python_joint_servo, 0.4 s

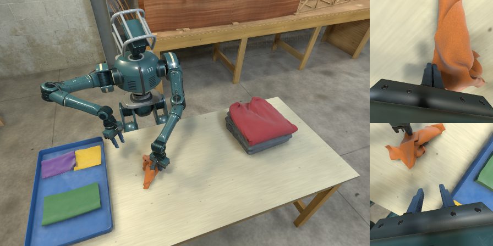R joints 119 57 -125 123 -91 61 19, 422 -213 963, 23 13 -97, 69 -72 7, 40. L joints 78 -8 -102 34 -85 75 -10, 562 -24 813, -4 -3 -100, -79 -61 5, 2. Torso joints 394. Base. Camera 1325 -137 1938, -67 24 -70, 33 94 0
right.servo_j([2.073, 0.994, -2.179, 2.148, -1.592, 1.062, 0.333])
right.gripper.move(0.040)
left.servo_j([1.361, -0.139, -1.786, 0.599, -1.483, 1.302, -0.168])
left.gripper.move(0.002)
torso.move(0.394)
base.move(0.000, 0.000, 0.000)

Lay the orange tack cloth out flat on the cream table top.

left.servo_j([1.384, -0.122, -1.781, 0.640, -1.479, 1.320, -0.147])
left.gripper.move(0.005)
